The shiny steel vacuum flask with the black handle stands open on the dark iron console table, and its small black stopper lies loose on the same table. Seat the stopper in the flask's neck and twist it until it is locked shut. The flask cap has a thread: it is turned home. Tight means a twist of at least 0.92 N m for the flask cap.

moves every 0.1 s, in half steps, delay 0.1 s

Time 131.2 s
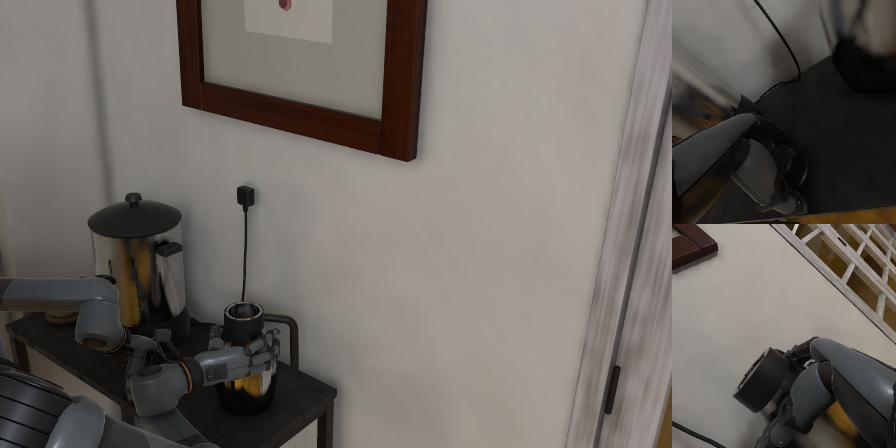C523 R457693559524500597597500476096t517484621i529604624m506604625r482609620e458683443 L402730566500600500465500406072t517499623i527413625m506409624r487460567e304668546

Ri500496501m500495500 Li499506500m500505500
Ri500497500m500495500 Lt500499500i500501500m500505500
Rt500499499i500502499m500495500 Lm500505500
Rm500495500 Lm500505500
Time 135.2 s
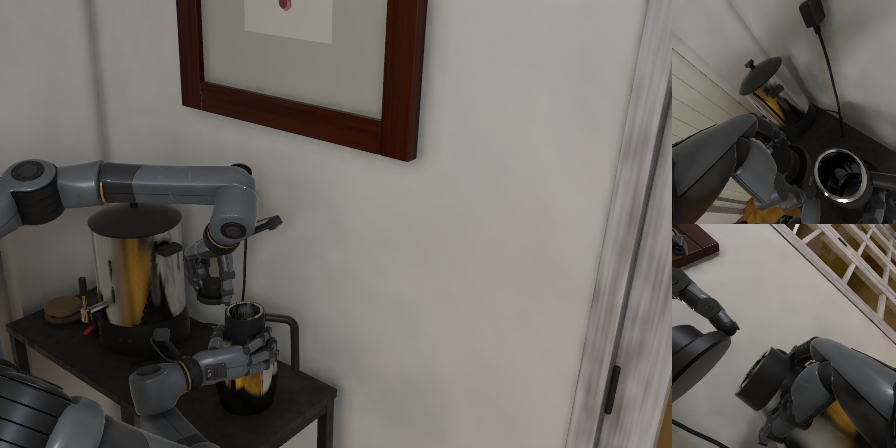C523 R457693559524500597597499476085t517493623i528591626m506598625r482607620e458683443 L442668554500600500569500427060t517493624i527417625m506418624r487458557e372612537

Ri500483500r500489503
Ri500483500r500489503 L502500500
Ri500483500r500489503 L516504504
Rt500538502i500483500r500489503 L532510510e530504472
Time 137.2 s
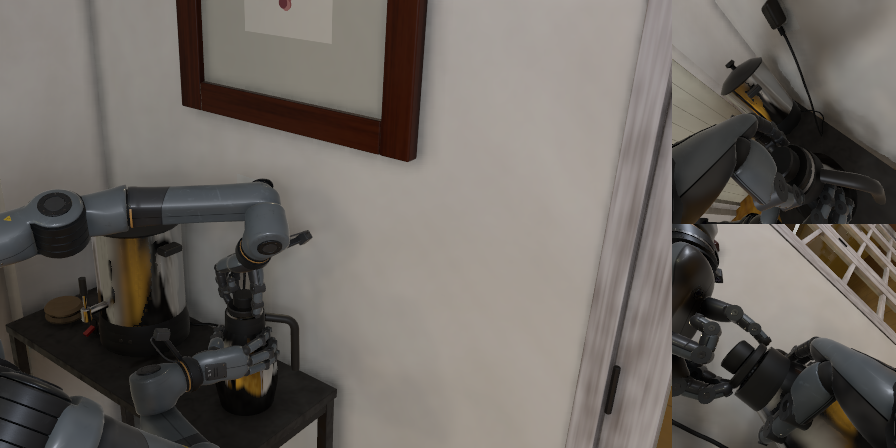C523 R457693559524500597597499476084t517494624i528591626m506598625r482608621e458683443 L456677559500600501565500424060t517493624i527417625m506417624r486457557e385620525

Ri500483500r499489503 L500502500500546500500
Ri500483500r499489503 L500502500500556502500
Ri500482500r499489503 L500502500500570502500
Ri500482500r499489503 L500502500500582502500
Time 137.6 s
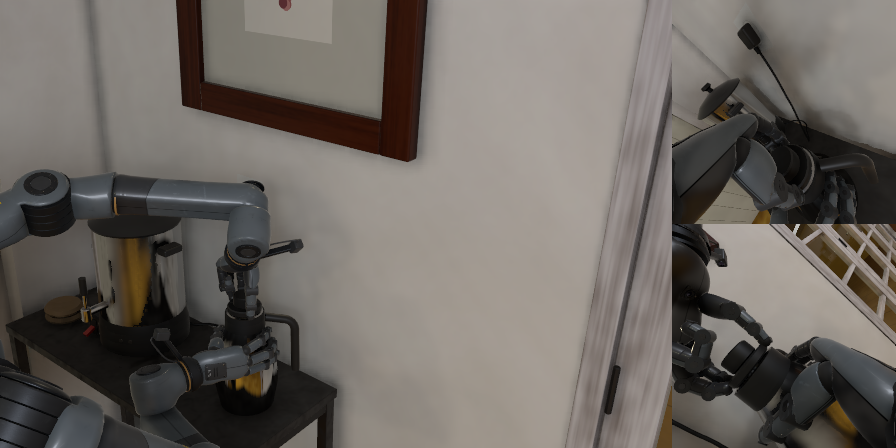C523 R457692559524500597597499476084t517494624i528591626m506598625r482608621e458683443 L456677559500600501529501404059t517493624i527416625m506417624r486457557e375613535

Ri500483500r499489503 L500502500500588502500
Ri500483500r499489503 L500502500500590502500
Ri500482500r499489503 L500502498500590500500
Ri500482500m499479499r499489503 L500504498500590500500
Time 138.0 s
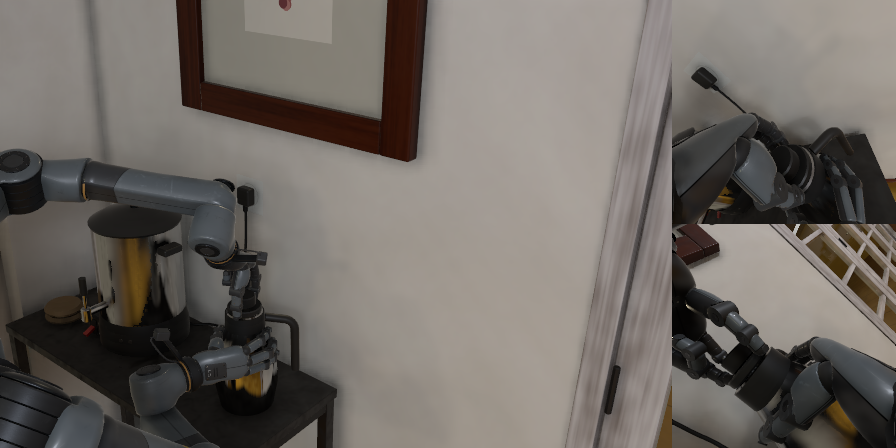C523 R457692559524500597597499476084t517494624i528591626m506598625r482608621e458683443 L456677559500600501464501407059t517492624i527416625m506417625r486457557e359610545

Ri500483500m499479499r499489503 L498504498500590502500
Ri500483500m499479499r499489503 L498504500500588502500
Ri500483500m499479499r499489503 L500504500498578500500
Ri500483500m499479499r499489503 L500504500498562500500
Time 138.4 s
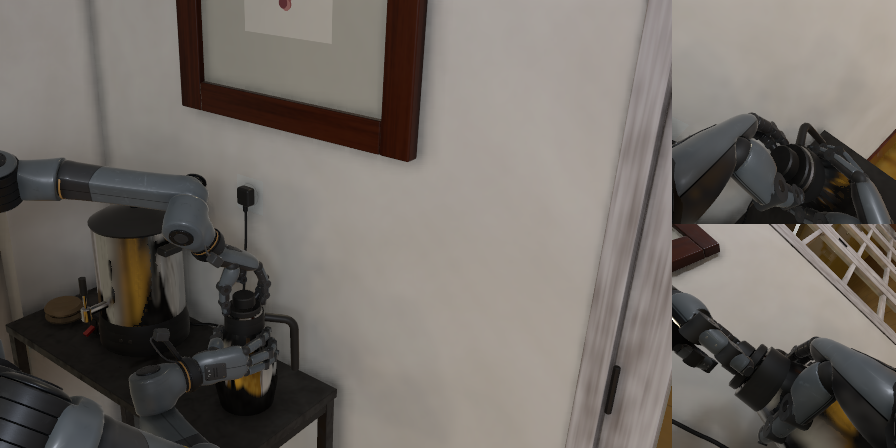C523 R457692559524500597597499476084t517494623i528591626m506598625r482607621e458683443 L456677558500600501416501446059t516492624i527416625m506416625r486457557e347615552

Ri500483500m499479499r499489503 L500504500500534500500
Ri500483500m499479499r499489503 L500504500500512500500
Ri501483500m499479499r499489503
Ri501483500m499479499r499489503
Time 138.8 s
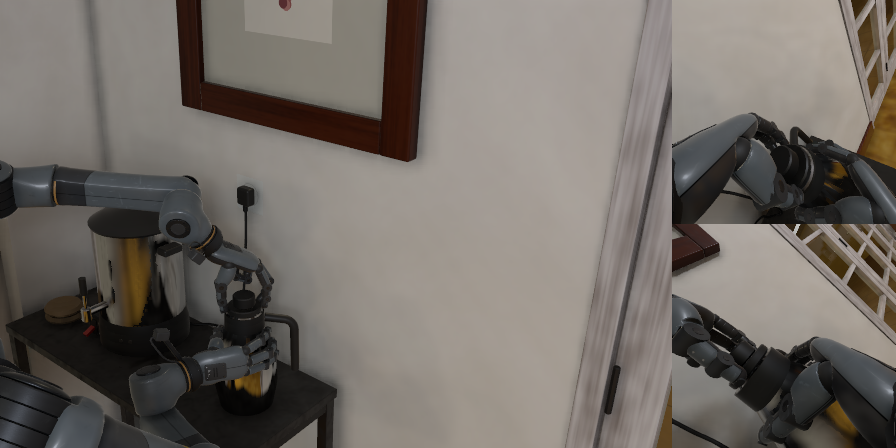C523 R457692559524500597597499476084t517493623i528590626m506598625r482607621e458683443 L456677559501600501408501460059t516492624i527416625m506416625r486457557e345618553

Ri501483500m499479499r499489503 L498504500498498502500t504468495i499518498m500517497
Ri501483500m499479499r499489503 Lt501489500i500506500m500506500
Ri501483500m499479499r499489503 Lt500501500i500499500m500499500
Ri501483500m499479499r499489503 Lt500501500i500499500
Ri501483500m499479499r498490503 Lt500502500i500499500m500499500
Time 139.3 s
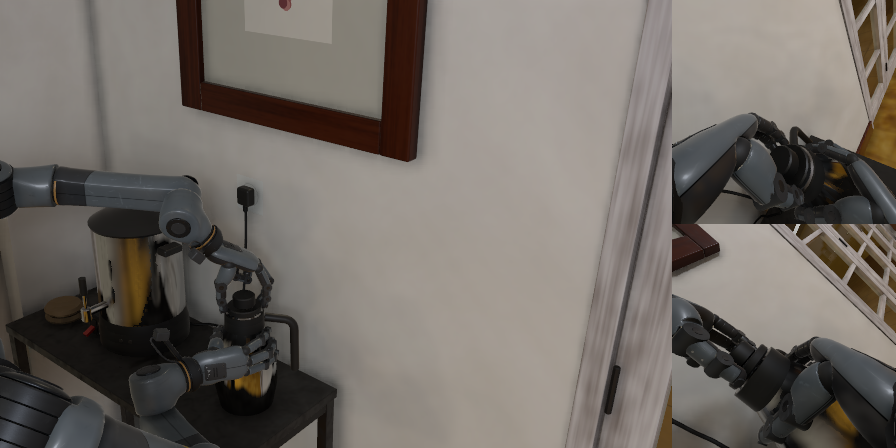C523 R457692559524500597597499476084t517493623i528590626m506598625r482607621e458683443 L456677558501600501408501460063t516493624i527413625m506414625r486457557e345618553

Ri501483500m499479499r498489503 Lt500502500i500499500m500499500
Ri501483500m499479499r498489503 Lt500506499i500496500m500496499r500501501
Ri501483500m499479499r498489503 Lt501509500i501489500m500490500r500501505
Ri501483500m499479499r498489503 Lt501510500i501486500m500485499r500503506
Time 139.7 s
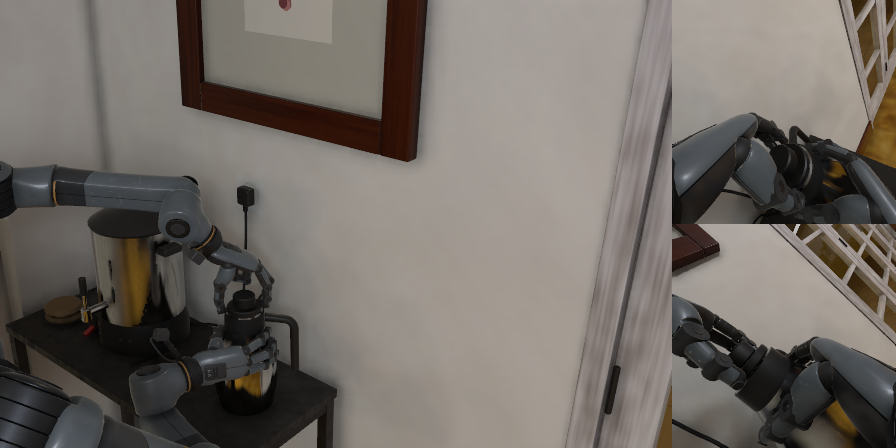C523 R457692559524500597597499476084t517493623i528590626m506598625r482607621e458683443 L456677558500600501409500460075t516499623i528407625m506408625r487458558e345618553

Ri501483500r498489503 Lt501506500i501493500m500492500r500502507
Ri501483500r498489502 Li500501500m500499500r500501505
Ri501483500r498489502 Li500505500m500503500
Ri501483500r498490503 Lt500499500i500500499r500500502
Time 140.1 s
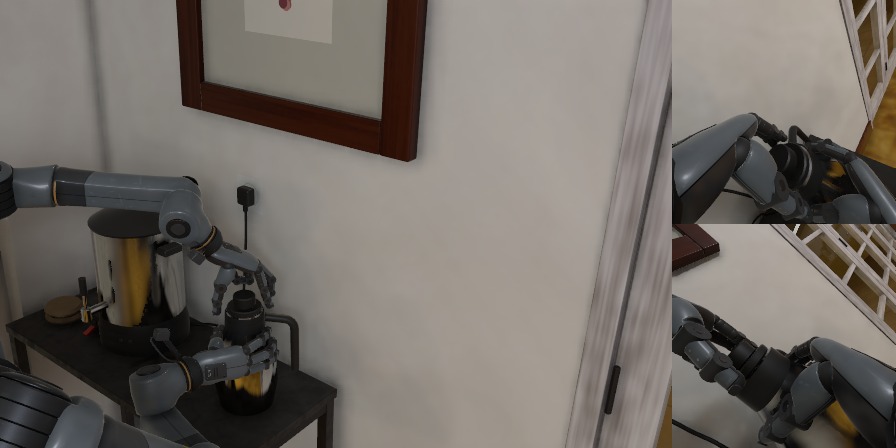C523 R457692559524500597597499476084t517493623i528590626m506598625r482607621e458683443 L456677558500600500409500459085t517505623i528405627m506401625r487460566e345618553

Ri501483500r498489503 Li500497498r500500501
Ri501483500r498489503 Li500496498
Ri501483500m499479498r498489503 L502500502500490500500i500496498
Ri501483500m499479498r498490503 L502502502500476500500i500496498
Ri501483500m499479499r498490503 L502502500500460500500i500496498
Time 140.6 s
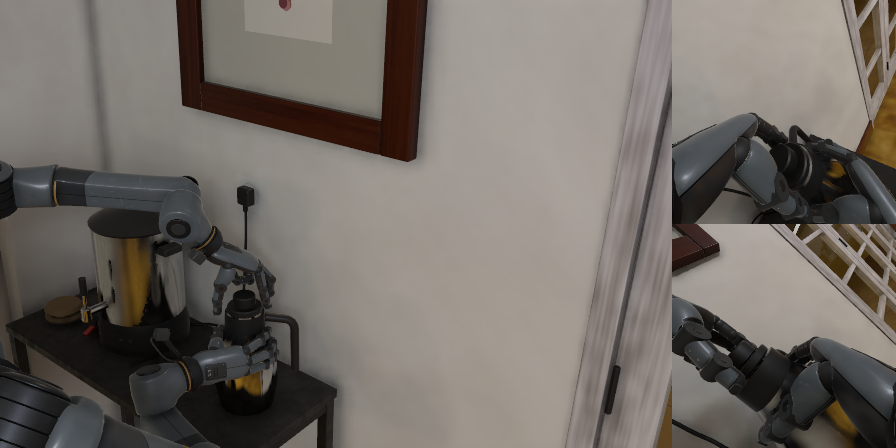C523 R457692559524500597597499476084t517494623i528590626m506598625r482607621e458683443 L456677559500600500411500455083t517504623i528406627m506402624r487460566e346617553

Ri501483500m499480499r498490503 L502500498500446500500i500496498
Ri501483500m499480499r498489502 L502498498500430500500i500496498
Ri501483500m499480499r498489502 L502498500500416498500i500496498
Ri501483500m499480499r498490502 L502500502500410498500i500496498
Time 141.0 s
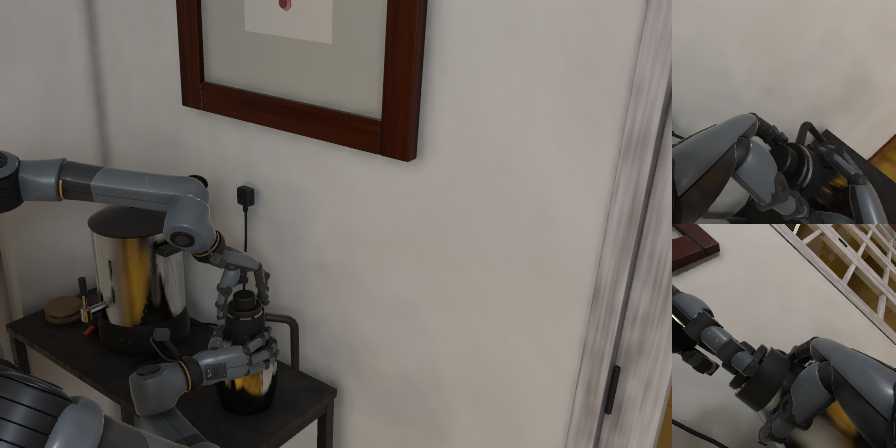C523 R457692559524500597597499476084t517494624i528590626m506598625r482607621e458683443 L456678558500600500439500421083t517504623i528406627m506402624r487460566e355611548

Ri501483500m499480499r498490503 L502502502500410500500i500496498
Ri501483500m499480499r498490503 L502500500500408500500i500496498
Ri501483500m499480499r498490503 L502500498500408500500i500496498
Ri501483500m499480499r498490503 L500500500500410500500i500496498
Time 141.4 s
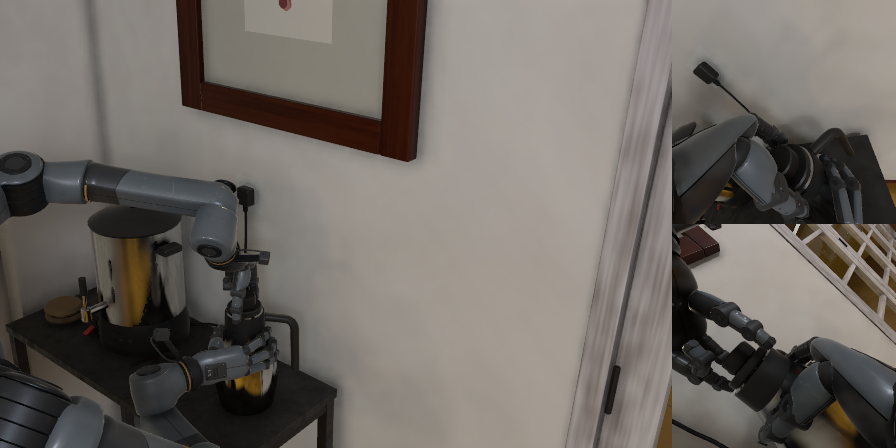C523 R457692559524500597597499476084t517494624i528590626m506598625r482607621e458683443 L456678559501600500502500400083t517504623i528407627m506402624r487460566e370612539

Ri501483500m499480499r498490503 L500502500500412502500i500496498
Ri501483500m499480499r498490503 L500502500498422502500i500496498
Ri501483500m499480499r498490502 L500502498500438500500i500496498
Ri501483500m499480499r498490502 L500502498500466500500i500496497
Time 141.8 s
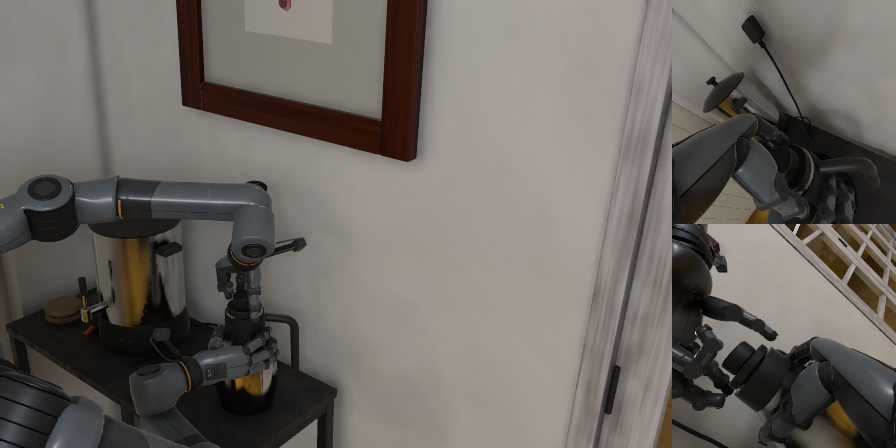C523 R457692559524500597597499476084t517494624i528590626m506598625r482607621e458683443 L456677559500600500559500419083t517504623i528407627m506402624r487460566e384619526

Ri501483500m499480499r498490502
Ri501483500m499480499r498490503 L500500502500500500500i500497498
Ri501483500m499480499r497490503
Ri501483500m499480499r497490503
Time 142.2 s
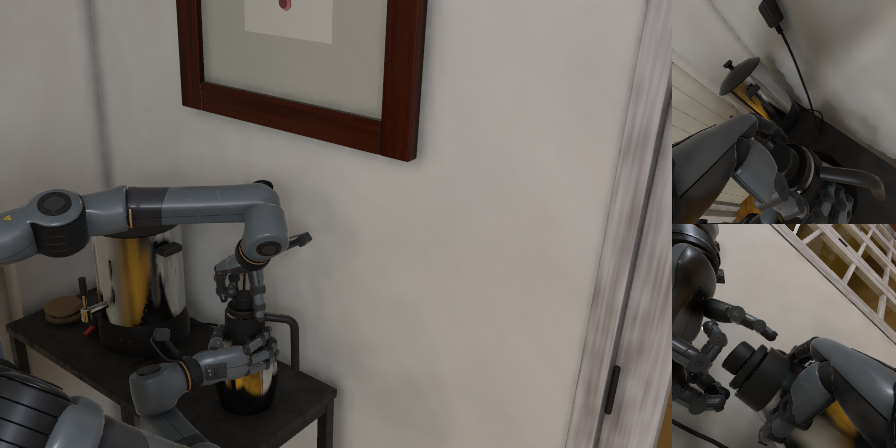C523 R457692559524500597597499476084t517494624i528590626m506598625r482607621e458683443 L456678558500600500567500426085t517504623i528403625m506402624r487460566e386620524

Ri502483500m499480499r497490503
Ri502483500m499480499r497490502
Ri502483500m499480499r497490502 L502500502
Ri502483500m499480499r497490502
Ri502483500m499480499r497490503
Ri502483500m499480499r497490503
